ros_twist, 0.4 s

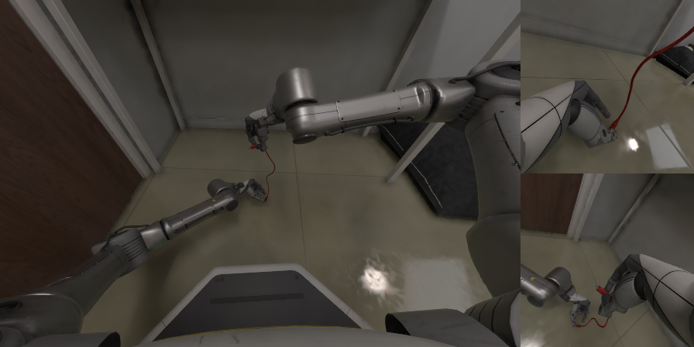R 576 -17 387, -1 3 -100, 83 56 0, 0, tips 18 42 122, 19 63 124, 7 48 70, -11 46 62. L 620 -43 46, -23 -73 -65, -97 19 13, 14, tips 15 -29 134, 16 -72 136, 7 -47 80, -11 -43 71. Base. Head -3 48. Camera 132 -4 754, 67 -3 -75, -5 -100 0

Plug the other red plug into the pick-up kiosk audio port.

right_twist: {linear: {x: 0.000, y: 0.000, z: 0.000}, angular: {x: 0.00, y: 0.00, z: 0.00}}
right_gripper: {position: 0.000}
right_thumb: {thumb_x: 0.000, thumb_y: 0.000, thumb_z: 0.000}
right_index: {index_x: 0.000, index_y: 0.000, index_z: 0.000}
right_middle: {middle_x: 0.000, middle_y: 0.000, middle_z: 0.000}
right_ring: {ring_x: 0.000, ring_y: 0.000, ring_z: 0.000}
left_twist: {linear: {x: -0.005, y: -0.027, z: -0.030}, angular: {x: 0.00, y: 0.01, z: 0.06}}
left_gripper: {position: 0.014}
left_thumb: {thumb_x: 0.000, thumb_y: 0.000, thumb_z: 0.000}
left_index: {index_x: 0.000, index_y: 0.000, index_z: 0.000}
left_middle: {middle_x: 0.000, middle_y: 0.000, middle_z: 0.000}
left_ring: {ring_x: 0.000, ring_y: 0.000, ring_z: 0.000}
cmd_vel: {linear: {x: 0.000, y: 0.000}, angular: {z: 0.000}}
head: {pan: 0.00, tilt: 0.00}
